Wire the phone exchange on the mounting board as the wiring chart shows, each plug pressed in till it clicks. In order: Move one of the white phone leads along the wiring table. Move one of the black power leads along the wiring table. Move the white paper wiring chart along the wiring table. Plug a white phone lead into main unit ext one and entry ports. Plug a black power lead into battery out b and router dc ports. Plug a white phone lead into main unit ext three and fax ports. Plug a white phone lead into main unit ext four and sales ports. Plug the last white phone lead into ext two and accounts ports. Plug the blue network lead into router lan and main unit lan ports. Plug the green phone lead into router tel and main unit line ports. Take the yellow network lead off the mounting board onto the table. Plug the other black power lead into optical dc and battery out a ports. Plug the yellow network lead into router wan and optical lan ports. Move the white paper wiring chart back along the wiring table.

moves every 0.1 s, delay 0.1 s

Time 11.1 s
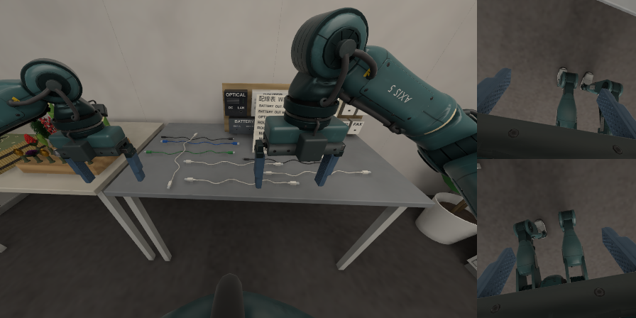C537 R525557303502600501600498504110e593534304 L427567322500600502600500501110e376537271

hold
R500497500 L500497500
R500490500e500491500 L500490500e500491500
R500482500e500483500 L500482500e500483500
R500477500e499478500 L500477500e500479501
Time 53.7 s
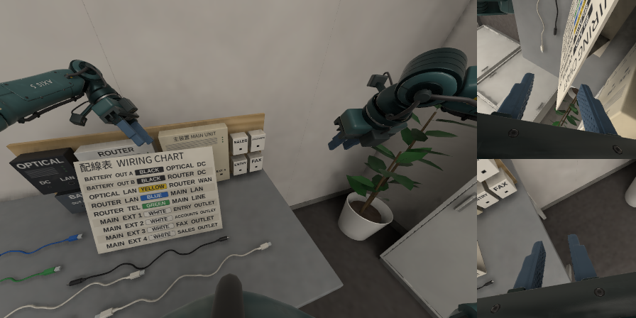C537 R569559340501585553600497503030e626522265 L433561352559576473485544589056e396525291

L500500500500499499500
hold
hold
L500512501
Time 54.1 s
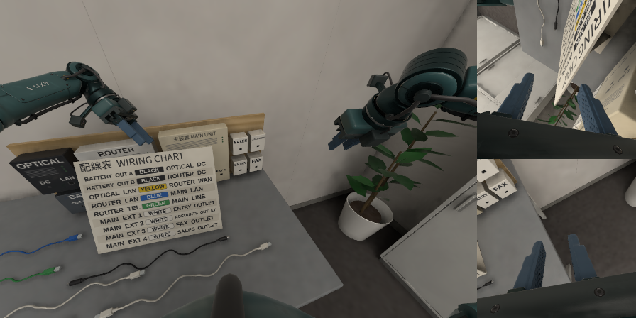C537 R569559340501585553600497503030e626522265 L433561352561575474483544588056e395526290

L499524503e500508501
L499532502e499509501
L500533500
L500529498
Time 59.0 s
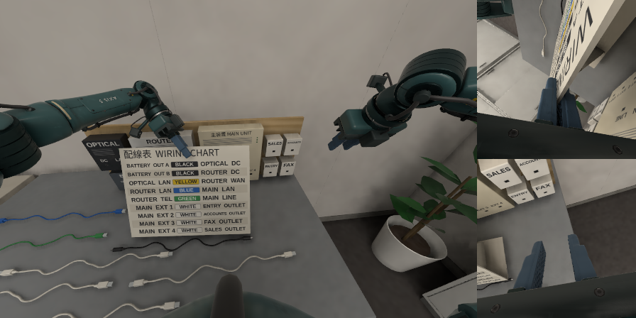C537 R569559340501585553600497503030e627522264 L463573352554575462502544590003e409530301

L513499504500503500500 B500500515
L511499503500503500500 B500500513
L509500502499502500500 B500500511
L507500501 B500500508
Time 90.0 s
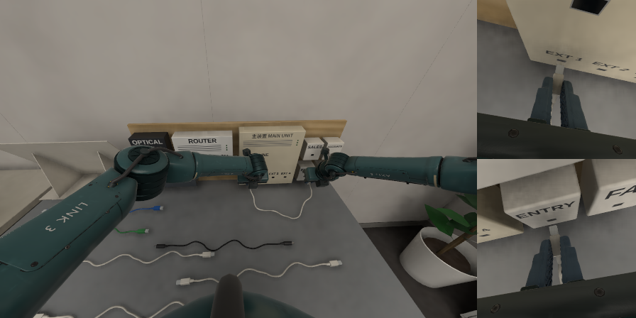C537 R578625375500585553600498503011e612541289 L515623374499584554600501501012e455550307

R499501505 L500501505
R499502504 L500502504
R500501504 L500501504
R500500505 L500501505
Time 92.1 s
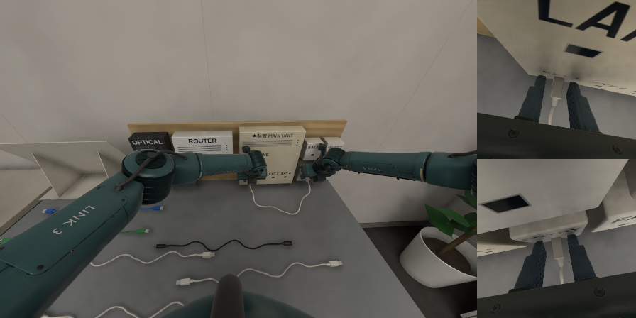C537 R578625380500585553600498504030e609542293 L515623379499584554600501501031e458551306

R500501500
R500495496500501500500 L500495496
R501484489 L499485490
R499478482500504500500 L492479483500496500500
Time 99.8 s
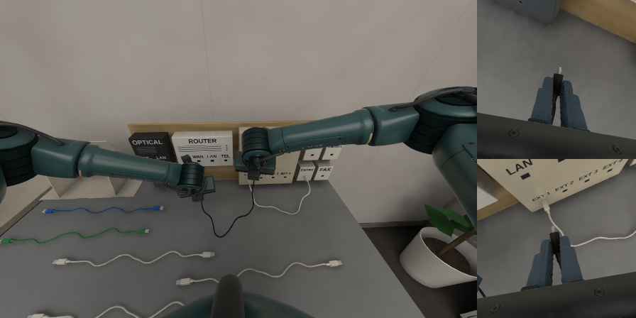C537 R514593352508585551599498487011e581524307 L467614353490584554599501516011e409534301

R491493511500490500500 L510500510500509500500
R495496506500495500500 L505499505500505500500
L502500501
L500500500
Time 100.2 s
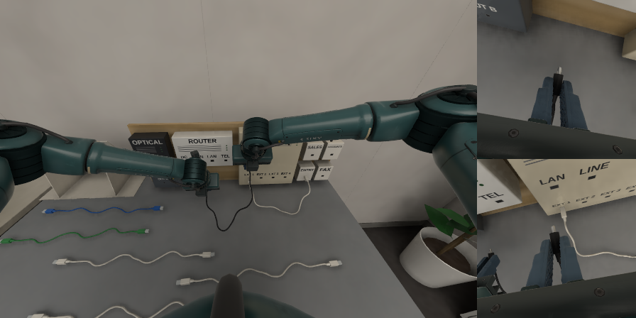C537 R510590356500585552600498503011e581524307 L472614358498584554600502501011e410534301

hold
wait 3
B500501500
B500506500
B500512500
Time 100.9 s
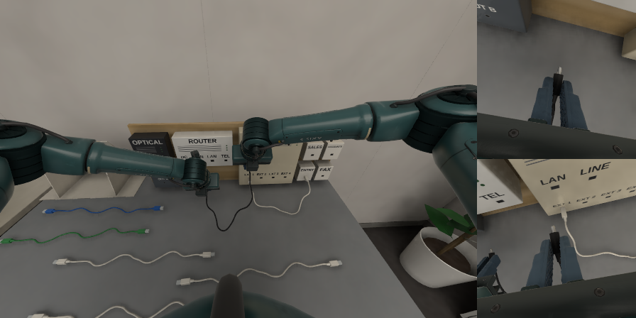C537 R510590356500585553600498503011e581524307 L472614358498584555600502501011e410534301

B500519500
B500525499
B501530499
B501532499
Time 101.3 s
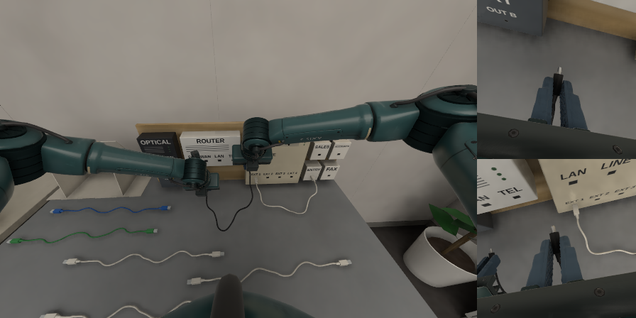C537 R510590356500585553600498503011e582524307 L472614358498584555600502501011e412534301

B500533500
B500532500
B500530499
B500526499
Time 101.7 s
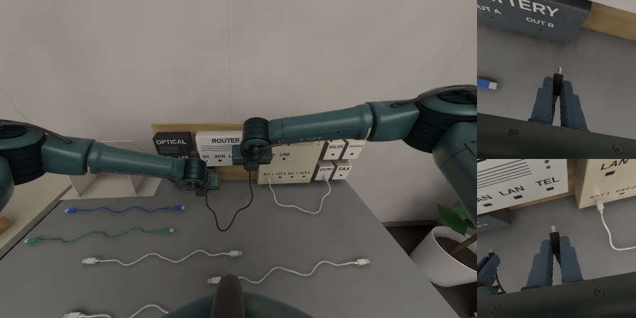C537 R510590356500585553600498503011e582524307 L472614358498584555600501501011e412534302

B500520500
B501513500
B501506500
hold
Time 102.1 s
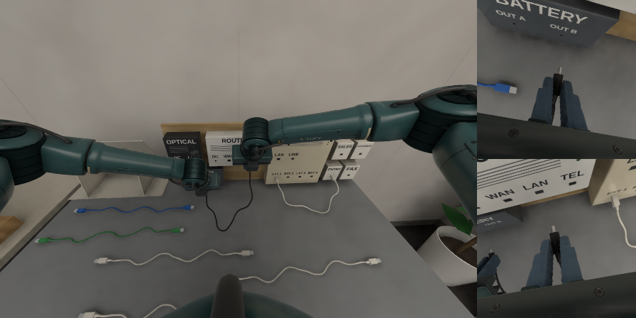C537 R510590356501585553600498503011e581524307 L472614358498584555600501501011e411534301

hold
hold
hold
hold
hold
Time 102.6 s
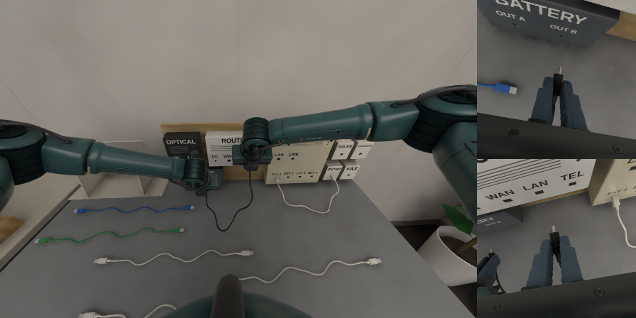C537 R510590356500585553600498503011e581524307 L472614358498584554600501501011e410534301

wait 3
L500511505
R499499500 L499522510
L498526515
L496523519
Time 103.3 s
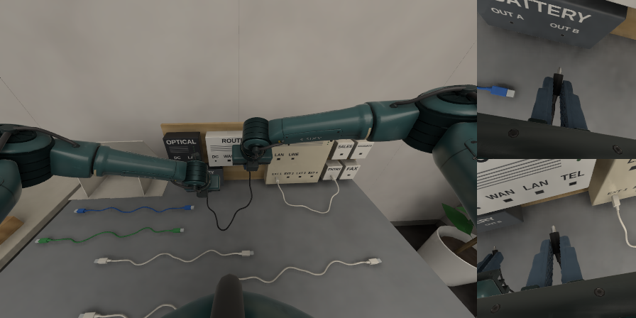C537 R510590356500585553600498503011e580524307 L472619360498584554600501501011e412537302

R499500500 L497516520
L498507519
R499500501 L499502515
R499500501501499500500 L499500511
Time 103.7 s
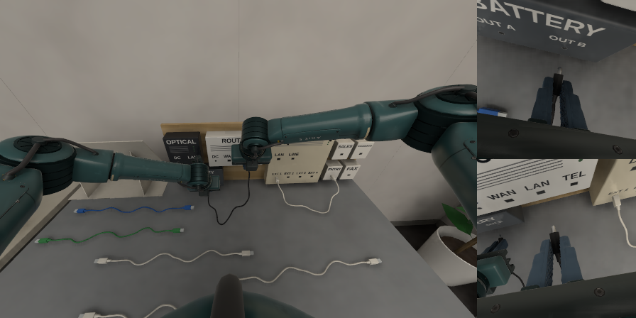C537 R509590356500585553600498503011e580524307 L471626368498584554600502501011e416542304

L499500506
R500500500500500500500
hold
hold
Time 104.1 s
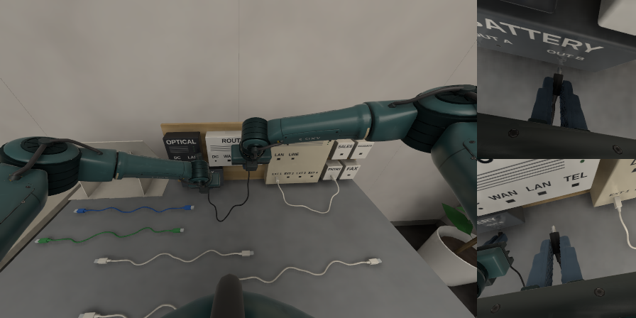C537 R509590357500585553600498503011e580524307 L471626371498584555600501501011e417543304

L501500503
L501500505
L501500506
L501500506
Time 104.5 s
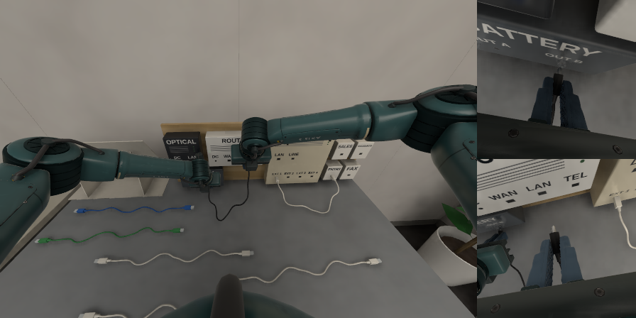C537 R509590357500585553600498503011e580524307 L471626373498584554600501501011e417543305

L501501505
L500502504
L500502504
L500501505
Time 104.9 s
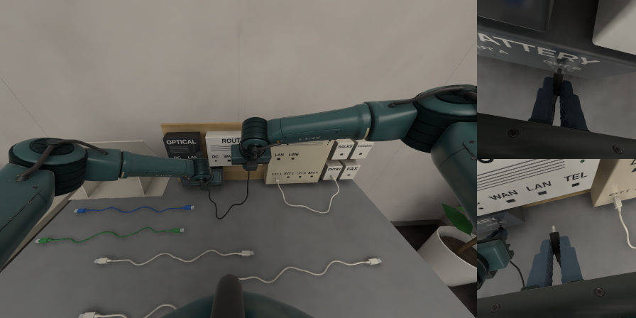C537 R509590357500585553600498503011e580524308 L471626375498584555600502502011e419544305

L500501507
L500500509
L500499511
L500498512
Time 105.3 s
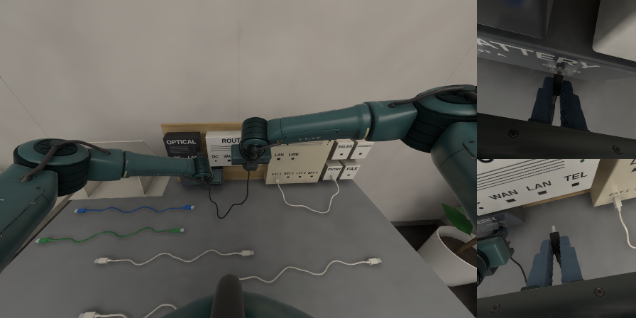C537 R509590357500585553600498503011e580524308 L471627376498585553600502502011e420544306

hold
L500499508503500500500
L500499505
L500499503
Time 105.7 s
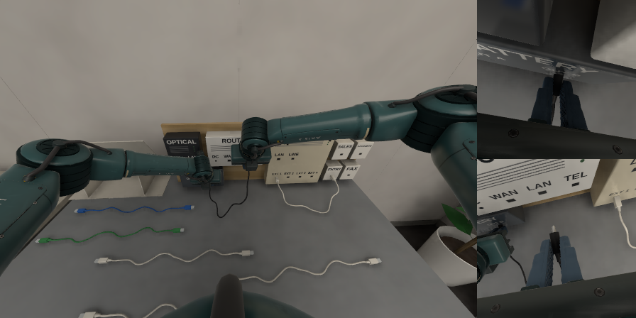C537 R509590357500585553600498503011e580524308 L471627377497585553600502502011e420544306

L500499502
hold
hold
L500499502501500499519
hold
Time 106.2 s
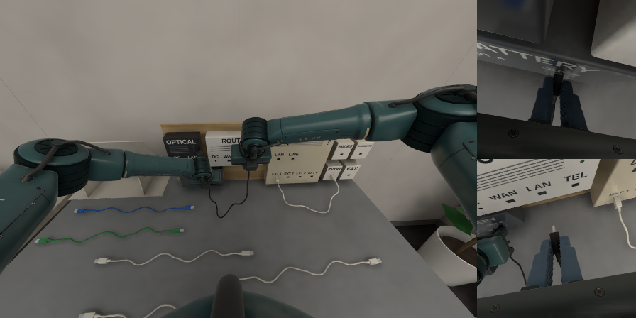C537 R509590357500585553600498503011e580524308 L471626376497584554600502502011e420544305

hold
hold
hold
hold
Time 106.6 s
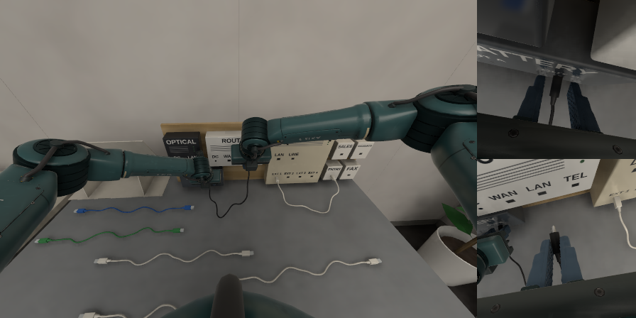C537 R509590357500585553600498503011e580524307 L471626377498584555600501502030e419544305

L500495497
L500486491
L500476483
L498469476
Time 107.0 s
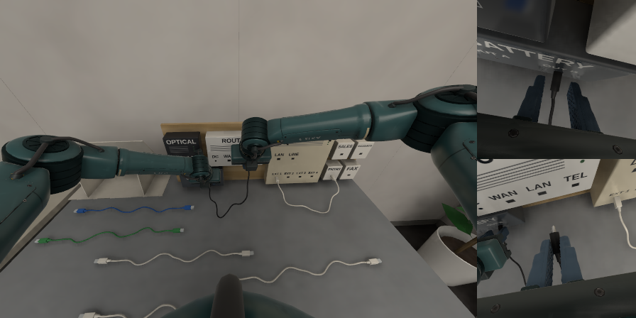C537 R509590357500585553600498503011e580524307 L471622374498583555600501502030e418542305

L496465470
L495465465
R494500499 L493466463499500501500e480473486
R484501499 L492466463e480473484
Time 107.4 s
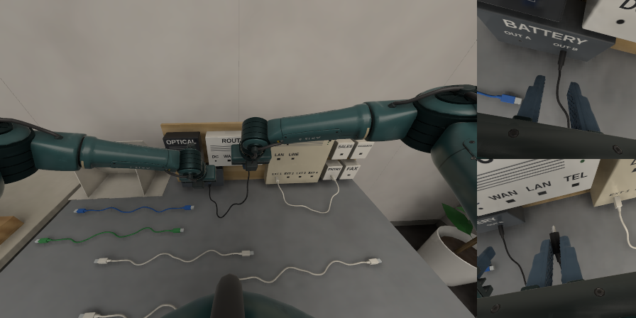C537 R509590357500585553600498503011e580524307 L469607360498583555600501502030e408532300

R473503499 L490467464499500500500
R464504498 L488468465
R458504498 L481470469
R457504498 L471475476
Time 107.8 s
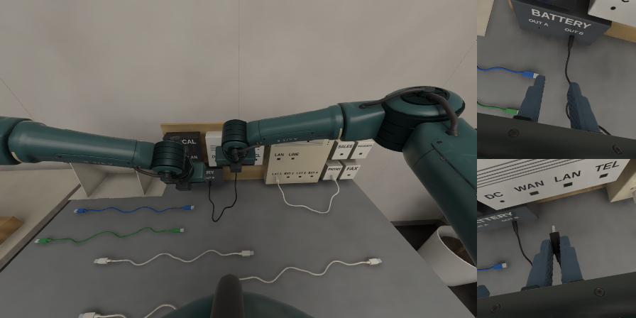C537 R496591356500585553600498503011e570525310 L464593345498584555600501501030e399522292

R460508502 L463480482
R467512508 L460484486
R478515514 L464487489
R491515519 L472490491e479502471
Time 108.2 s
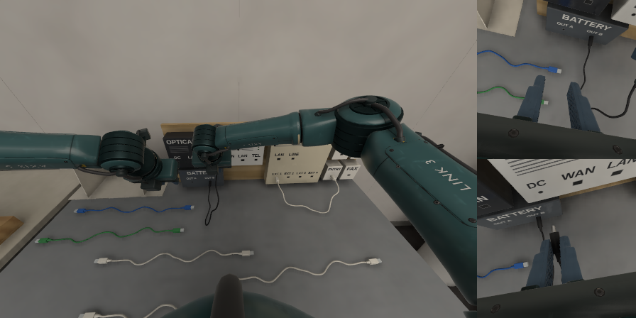C537 R480595358500585553600498503011e553529312 L448584337498584555600501501030e384520278

R498511521 L483494494e487500481
R499506520 L493497497
R498503516 L498500499
R499501512
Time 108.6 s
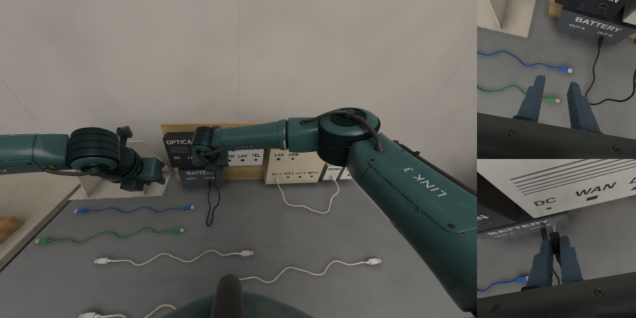C537 R478600367500585553600498503011e548534312 L442582335498584555600501501030e378521269

R500500507
hold
hold
hold
R500500500
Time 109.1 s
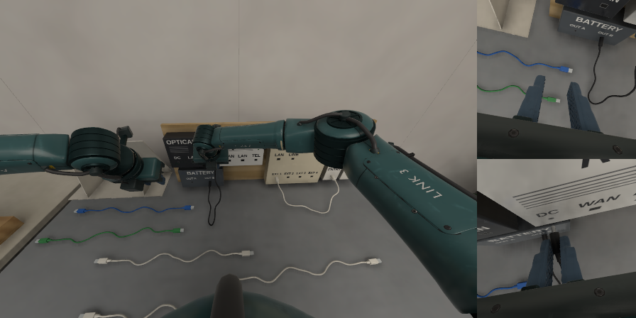C537 R478600370500585553600498503011e546535312 L442582335498584554600501502030e378521269

R500500502501500500500
R499500504502500500500
R499500505502500500500
R500500505
R500501505501500500500
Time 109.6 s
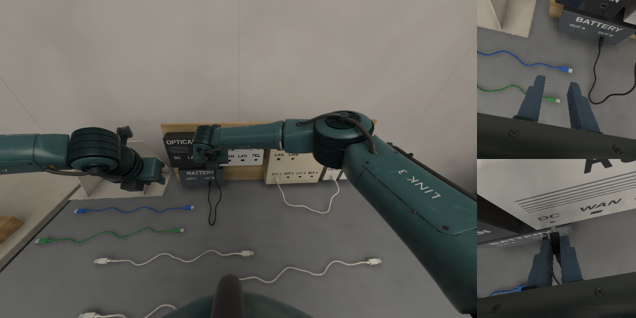C537 R478600371500584555600498503011e546535312 L442582335498584554600501502030e378521269

R500502505
R500502504
R500501504
R500500506
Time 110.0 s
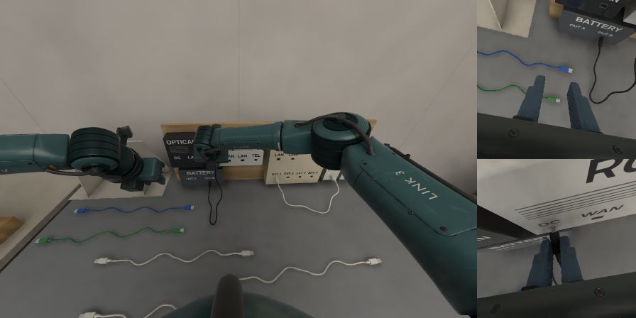C537 R478600373500583556600498503011e545536312 L442582335498584555600501502030e378521269

R500498509
R500498511
R500498512
R500498511
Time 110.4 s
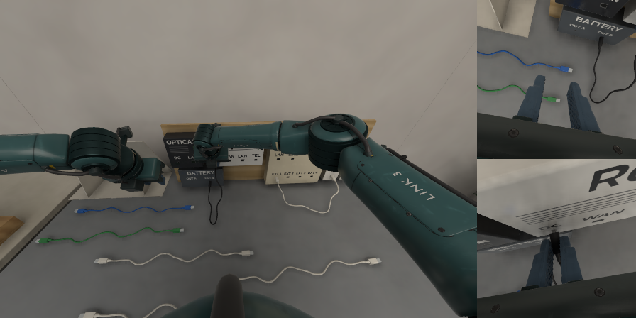C537 R478600374500584554600497503011e544536312 L442582335498584555600501502030e378521269

R500499510
R500499508
R501500504
R501500502
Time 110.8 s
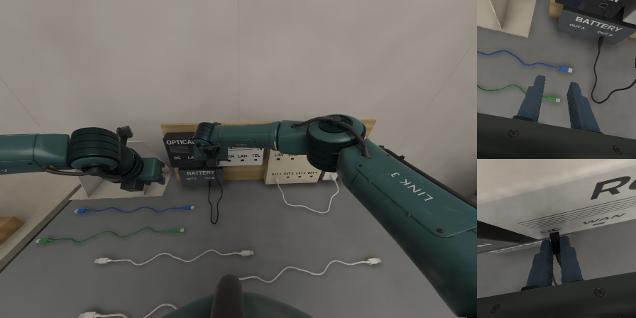C537 R478600375501584554600497503011e543537312 L442582335498584555600501502030e378521270

hold
hold
R501500503501500500519
hold
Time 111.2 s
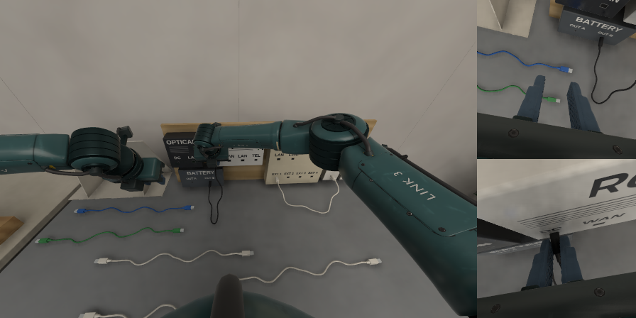C537 R478600375500583555600498503011e544536312 L442582335498584555600501502030e378521269

R500500501
hold
R500498498 L499500500
R500490493 L495503498500496500500
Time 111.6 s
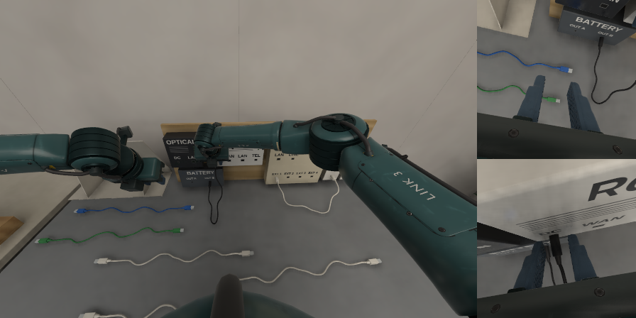C537 R478600375500583556600498503030e544536312 L442582335498584554600501502030e378521269

R501481486500502500500 L490507495500492500500
R506482477499507500500 L485510492500488500500
R511490472499513500500 L481513490500485500500
R514501473500516500500 L480515489500483500500
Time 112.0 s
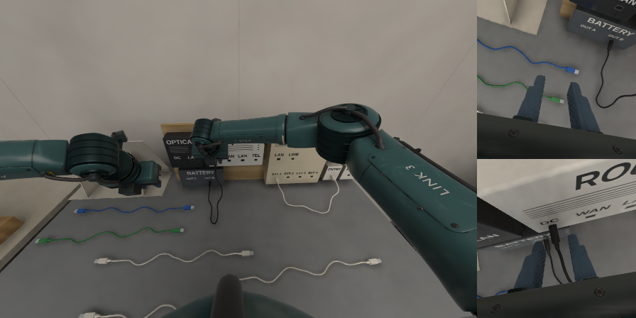C537 R479594369503583556600498499030e547531312 L438585333492584554599501512030e377522268

R516510476500518500500 L479515489500482500500
R517514476499519500500 L480515489500482500500
R516514475499519500500 L480514489500483500500
R515514475499518500500 L481514488500483500500e498503498
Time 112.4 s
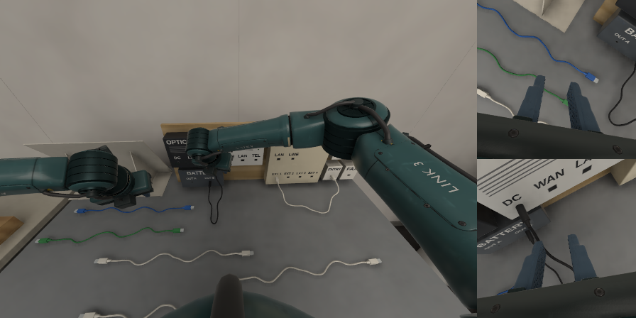C537 R486596358516583553596498473030e549530312 L428591329479584550592501538030e375526267

R514514475499518500500 L482515487500483500500e500505500
R513514475499518500500 L484515488500483501500e498510501
R511514475500518500500 L485515489499483500500e499513502
R510514475500519500500 L485515489500482500500e499511502
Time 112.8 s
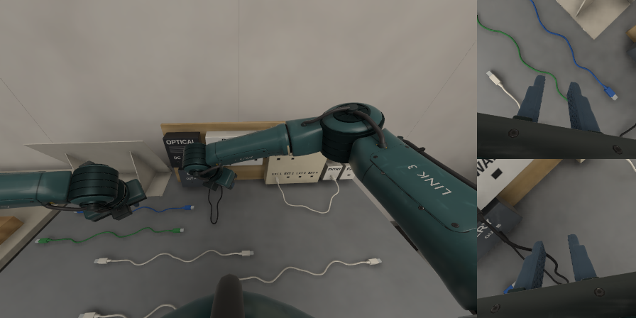C537 R491602347530584546585498448030e548532312 L420597324466584543580501560030e374529266

R509514475499519500500 L486516488500482500500
R508513475499518500500 L488516488500483500500
R506513475500518500500 L489515488500483500500
R505513475500518500500 L489515488500483500500
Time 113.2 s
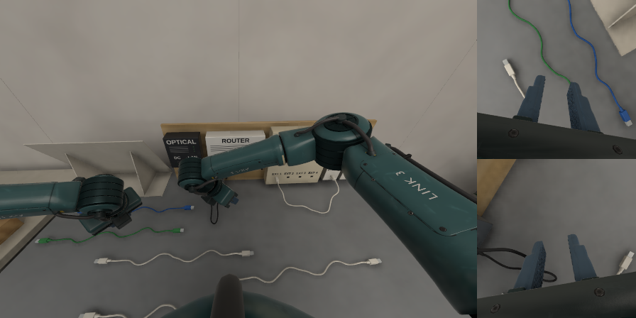C537 R495609336541584535567498426030e546536312 L414604319456584532561501580030e374533267

R504513474499518500500 L490515488500483500500
R503513474499518500500e491507499 L491515488500483500500
R502513474500519500500e490502499 L493514488500483500500
R500513475500519501500e490505498 L493514487499482500500
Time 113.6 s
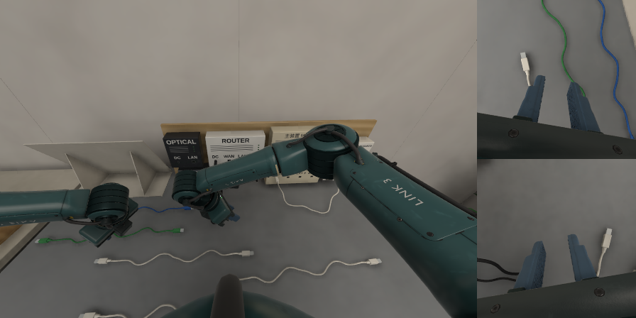C537 R497614325549584522545498411030e542541312 L409611314449584520538501593030e375536269

R499514474500518501500 L494514487499483500500
R499514475500517500500 L496513488500484500500
R499512477499516500500 L497512488500485500500
R499509481499513500500 L497510491500488500500
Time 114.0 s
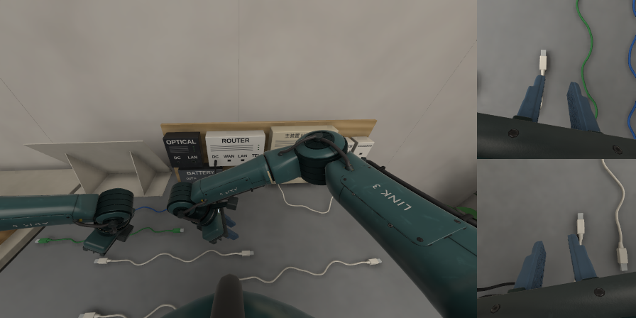C537 R496620314553584509518499402030e539545311 L406617308446584506513501599030e375539270

R499507486500510500500 L498508494500491500500
R500504492 L499504497500495500500
hold
L500500500
